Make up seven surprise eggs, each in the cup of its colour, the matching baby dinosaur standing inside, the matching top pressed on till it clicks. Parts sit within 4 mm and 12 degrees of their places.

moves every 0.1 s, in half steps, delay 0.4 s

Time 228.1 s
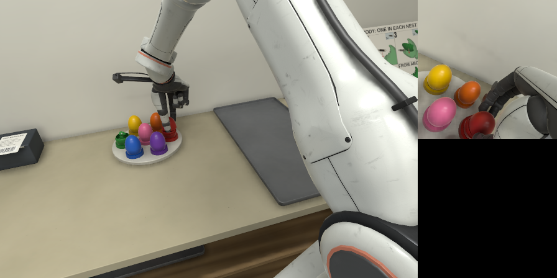C533 R456613451500600500500500600037t521536676i534594678m509595678r485561579l469560572e505494341

R498504498
R501502496
R503502496
R502502500
R502502502
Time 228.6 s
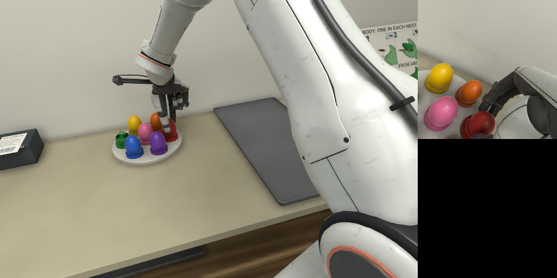C533 R456614451500600500500500600037t521536676i534594678m509595678r485561579l469560572e505495341

R500504500
R500508498
R500512498
R501514496
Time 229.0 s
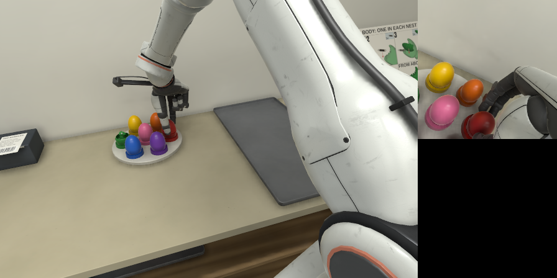C533 R456615450500600500500500600037t521536676i534594678m509595678r485561579l469560572e504495342

R501514496
R501510496
R503498496
R505486497
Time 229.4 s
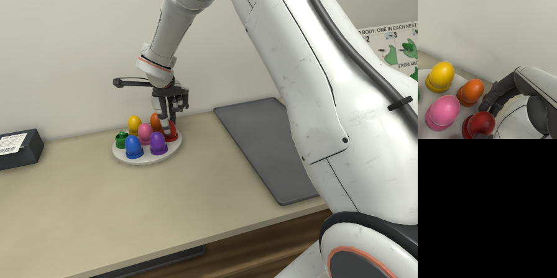C533 R455616451500600500500500600037t521535676i534593678m509595677r485561579l469560572e504496342

R502484498
R500484500
hold
R502496498
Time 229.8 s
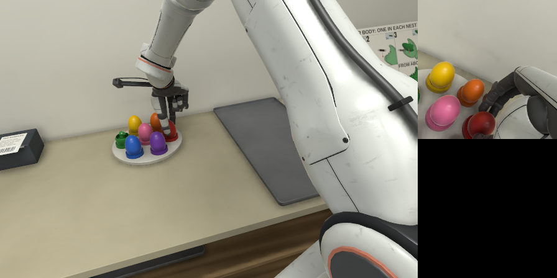C533 R455616451500600500500500600037t521535676i534593678m509595677r485561579l469560572e504496342

hold
hold
R500506500
R498516500
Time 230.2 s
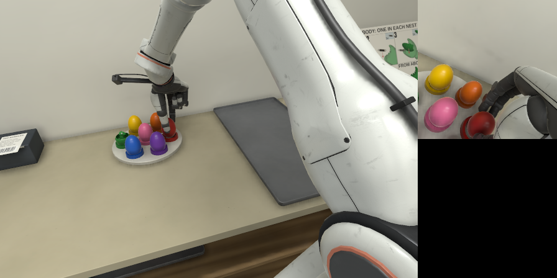C533 R455613451500600500500500600037t521535676i534593678m509595677r485561579l469560572e505495341

hold
R500502498
hold
hold
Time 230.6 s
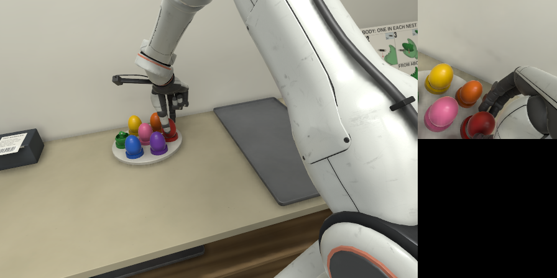C533 R456615451500600500500500600037t521535676i534593678m509595677r485561579l469560572e504495341

R502498498t501510498i499495499m500496499
R502496498t500503500i500498500m500499500
Rt500499500i500501500m500501500
Rt500499500i500501500m500501500
R500494498t500498500i500502500m500502500
R500488498t500498500i500502500m500503500
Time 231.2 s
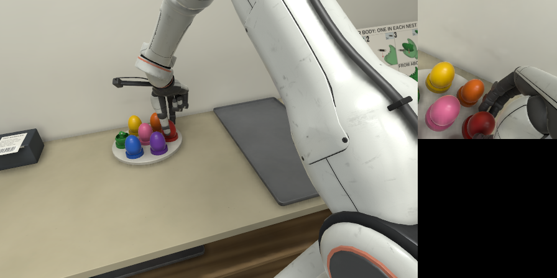C533 R455616451500600500500500600038t521535676i534594678m509595678r485561579l469560572e504496342

R511472496t500495500i500507500m500506500r500499502l500499502
R528458491i500508500m500507500r500500505l500500504
R560464483500498500500r500497508l501498505
R588480474t501499500r500499504l502497508
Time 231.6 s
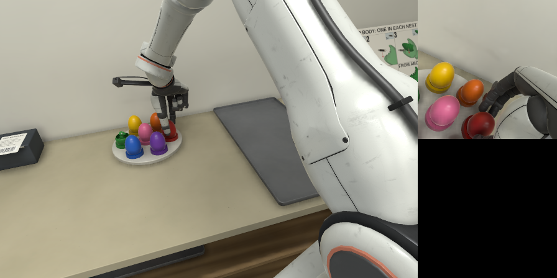C533 R455615450500600500500500600042t521533677i534596678m509597678r485561579l469560572e504496342

R601490473498498500500i499501500r501496506
R603492471r501497505l501498504
R601498471498498500500r500498504l500500503
R606500469r500500503l500500502
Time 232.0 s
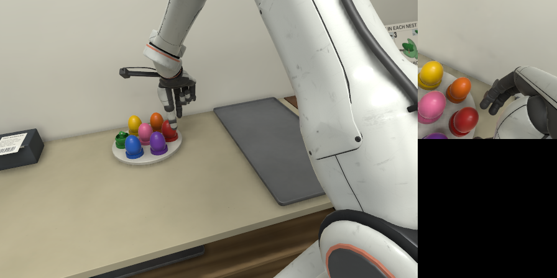C533 R465608448500600500499500600054t521529676i534604678m509604678r485559586l469558577e509490338

R604500469500498500500r500501502
R604500469
R602500469498498500500
R597500470
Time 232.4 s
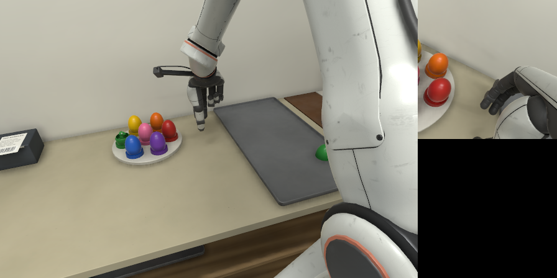C533 R487607442500600500497500600055t521528676i533604678m509604678r486556592l470556584e519482331

R582498475
R569498481
R560498483498498498500
R560498483
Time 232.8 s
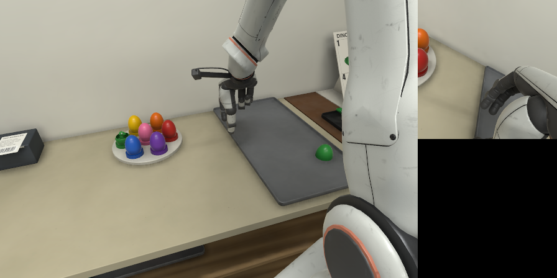C533 R509607436499600500495500600055t521528676i533604678m509605678r486557593l470556584e529477325

R558500483
R558502483500498500500
R560502483
R569502479
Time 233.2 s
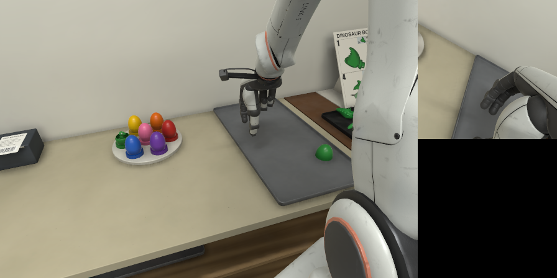C533 R524607432500600500495500600055t521528676i533604678m509605678r486557593l470556584e534475321

R574502477500498498500
R580502475
R595502471498498500500
R601502471
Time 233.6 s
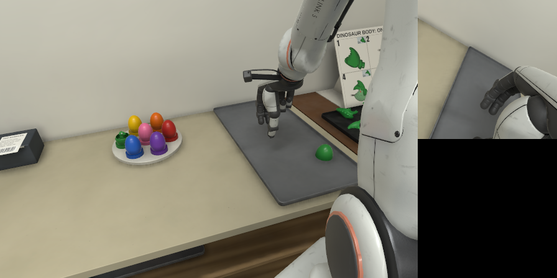C533 R537608429500600500494500600055t521528676i533604678m509605678r486557593l470556584e538474319

R604506469500498500500
R595514469
R582524475498498498500
R554524482498498498500
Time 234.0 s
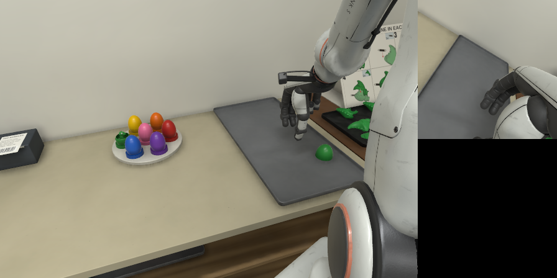C533 R557608423500600500493500600055t521528676i533604678m509605678r486557593l470556584e544474317

R526514491
R505502497
hold
hold
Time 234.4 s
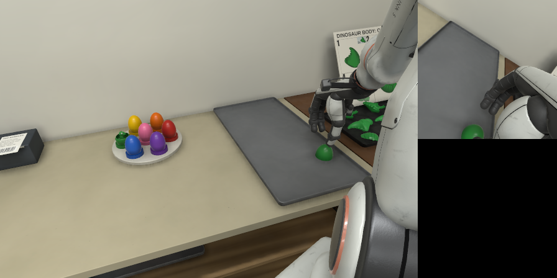C533 R576611418499600500491500600055t521528676i533604678m509605678r486557593l470556584e551475318

hold
hold
R496498499
hold
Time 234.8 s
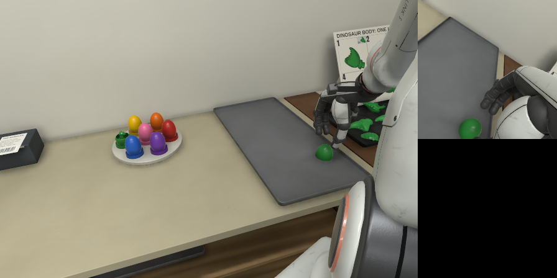C533 R578612417500600500491500600055t521528676i533604678m509605678r486557593l470556584e553476319

hold
hold
R498520498
R498540498
R498550498
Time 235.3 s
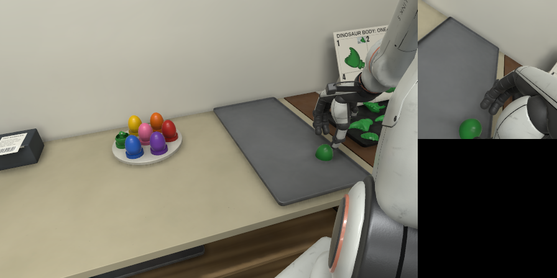C533 R577612417500600500491500600055t521528676i533604678m509605678r486557593l470556584e553476319

R500546500
R500534500
R498520498
R498508498
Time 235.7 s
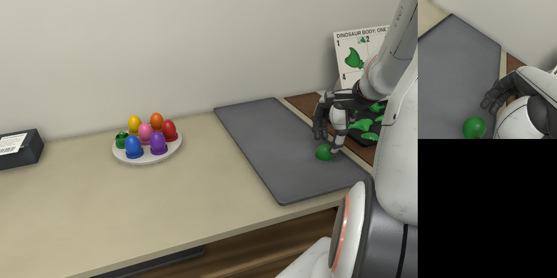C533 R577618417500600500491500600055t521528676i533604678m509605678r486557593l470556584e554477321

hold
hold
hold
Rt500505500i500494500m500495500
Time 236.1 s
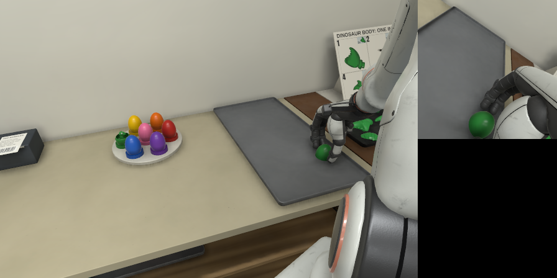C533 R577625417500600499491501600055t521528676i533604678m509605678r486557593l470556584e556480326

hold
Rt500504500i500494500m500495500
Rt500504500i500494500m500495500
Ri500494500m500495500
Rt500504500i500494500m500495500
Rt500499500i500500499m500495500
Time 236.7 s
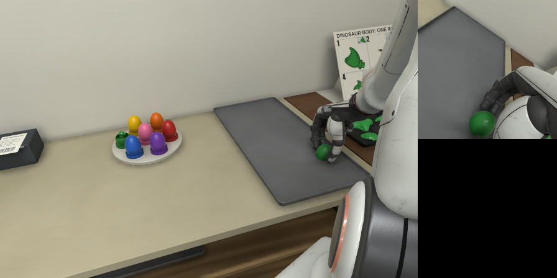C533 R577625417500600500491500600047t522532676i533600678m509601678r486557593l470556584e556480327

Rt500503499i500497499m500499499
Rt500509499i500495499m500498499r500501498l501500498
Rt501511498i500494499r500500496l501501496
R498496498i499495499m500497499r500500496
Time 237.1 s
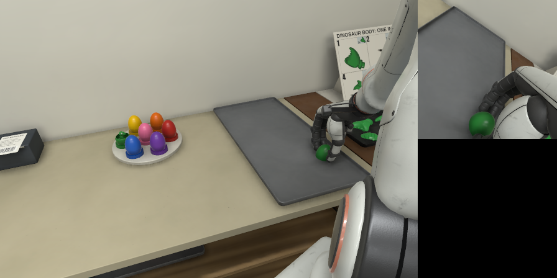C533 R577625417500600500491500600040t522534677i534594679m509595678r486557593l470556584e556480327

R498488498t501510498i499494499m500496499r499500496l501501496
R498470500500498500500r499500496l501501497
R498448500500494500500r500501496l500501497
R487428502500490500500t501510498i499493498m500495498r500501496l500501497
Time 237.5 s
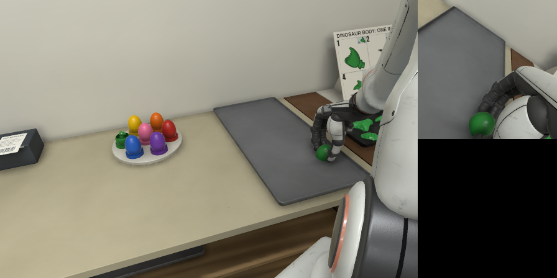C533 R577625417500600500491500600038t521535677i534593678m509594678r486557591l470556582e556480327

R469412504500484500500t501511498r500501496l500501497
R467426504498486500500t502512497i499492498r500501496l500501497
R484464501t502513497m499495498l500501497
R496494499r499502498
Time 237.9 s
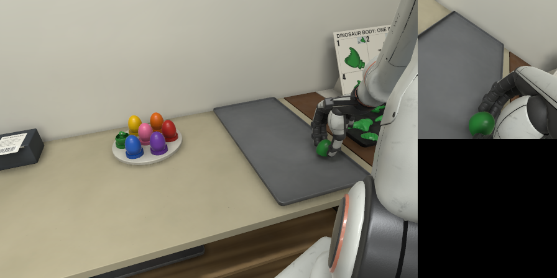C533 R577619417500600500489500599037t521535677i534594679m509594678r486557586l470557578e555478323

hold
Rm500495499r499502499l500500499
R485490501500496500500
R460474507500490500500
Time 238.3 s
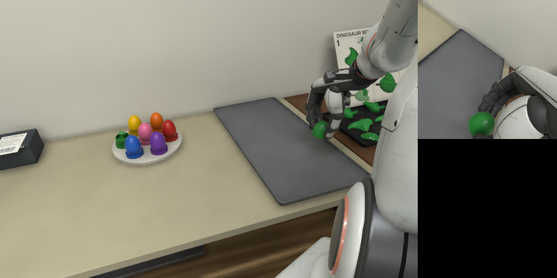C533 R572605418501600500481500598037t522535676i534593678m509594678r486558581l469559574e550474315

R431466511500484500500
R408474515500480500500
R395486516500480500500
R393494518500480502500
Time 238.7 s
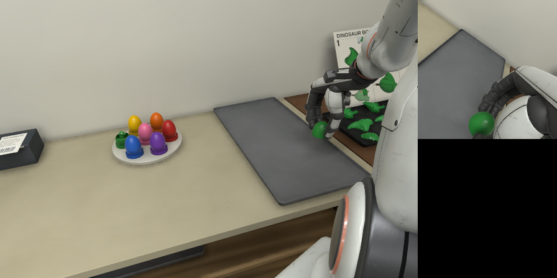C533 R571605418500600499479501598037t522535676i534593678m508593678r485560580l469559572e549474315

R397496517502482502500
R397498517502482502500
R395498518502480502500
R397498519502480502500
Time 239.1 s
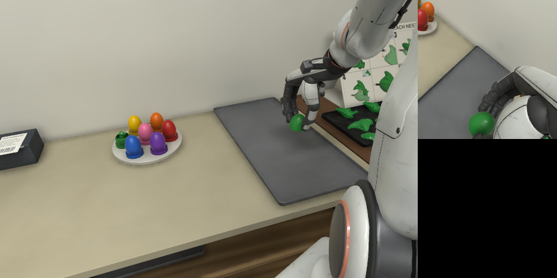C533 R552600422501600499466501594037t522535676i534593678m508593678r485561580l468559572e544473313

R395496518502480502500
R395496516500482502500
R393498516500480502500
R397502517502480502500
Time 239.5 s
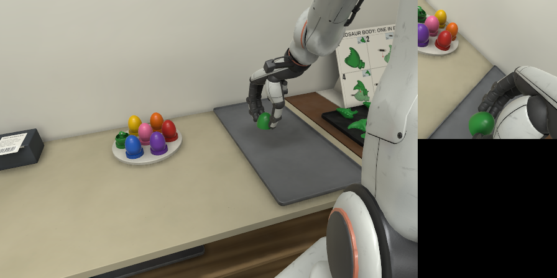C533 R529599426501600499453501588037t522535676i534593678m508593678r485561580l468559572e540473316

R395502518501480504500
R395500518501482504500
R395498518502482502500
R397498519502480502500
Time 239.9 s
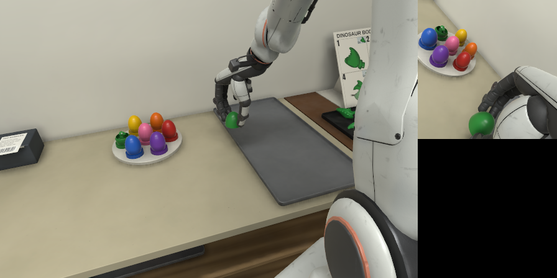C533 R506599429502600499441502580037t522535676i534593678m508593678r485561580l468559572e534475321

R395496516501480504500
R393492516501482504500
R393492516502482502500
R393496516502480502500
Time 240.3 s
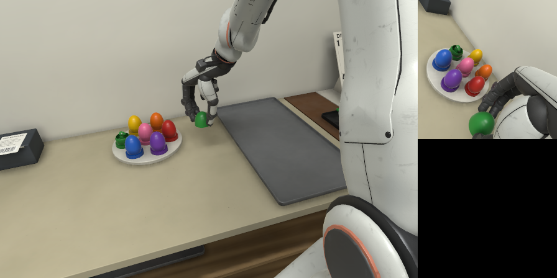C533 R483600434502600499429502571037t522535676i534593678m508593678r485561580l468559572e527479329

R395500516502480502500
R397502519501482504500
R399504517501482504500
R397508517501480504500
